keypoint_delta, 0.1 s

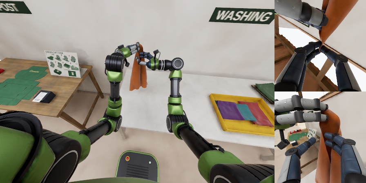R 13 353 565, -77 0 64, 64 0 77, 23, tips 0 -20 145, 12 20 146, -12 20 146. L -3 291 588, 68 0 73, -71 26 66, 0, tips 0 7 146, 12 -4 148, -12 -4 148. Base. Head 8 52. Camera 861, 0 79 61, 100 0 0

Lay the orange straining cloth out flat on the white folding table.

R490500506504500503498500496t500504499i500498500m500498500 L500500500t500491496i500508496m500508496 B500500500
